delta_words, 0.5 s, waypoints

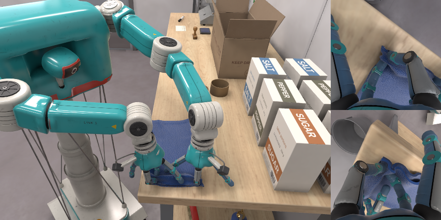R -29 569 426, 17 98 -4, 26 -1 96, 3, tips 0 -9 120, 76 0 122, 0 7 119, -76 0 122. L 94 567 420, -2 99 -13, -26 -13 -96, 3, tips 0 11 123, 92 0 112, 0 -5 120, -94 0 111. Camera 1482, 0 60 80, 100 0 0

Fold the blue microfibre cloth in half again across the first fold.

R up 34 away 2 tipaway 1 tipleft 2 close 3t500522483i500500500m500470473r500500500 L right 1 up 35 away 1 tipnear 3 tipleft 2 close 3t500470476i493500505m500534466r509500507
